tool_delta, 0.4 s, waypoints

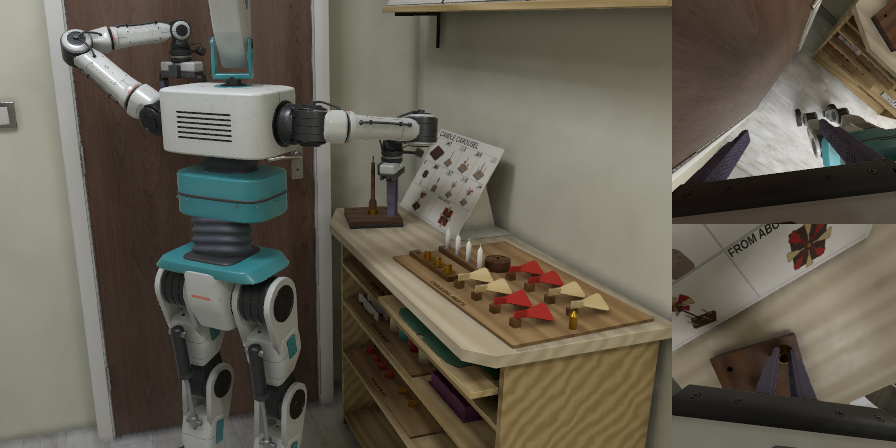R 174 600 2113, 1 100 0, -34 0 -94, 17. L -472 294 2156, 0 100 0, 89 0 -46, 128. Base. Camera 1492, 0 29 96, 100 1 0

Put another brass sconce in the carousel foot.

R500500496500500500515 L500500500 B500500500
